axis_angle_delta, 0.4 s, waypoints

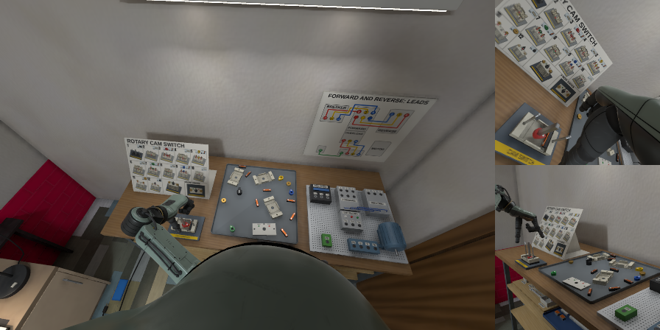R 401 351 136, 3 -25 -97, 100 -4 4, 78, tips 20 -10 149, 20 121 150, 8 53 90, -14 48 80. Base. Camera 103 16 953, 60 13 -79, 21 -98 0

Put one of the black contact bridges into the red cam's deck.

position: 0.0 -0.1 0.0; rotation: 0.98 0.08 0.17 12.6; gripper: 6.6; thumb: 0.0 0.8 0.0; index: 0.0 -0.5 0.1; middle: 0.0 0.0 0.1; ring: 0.0 0.0 0.0
base: 0.0 0.0 0.0
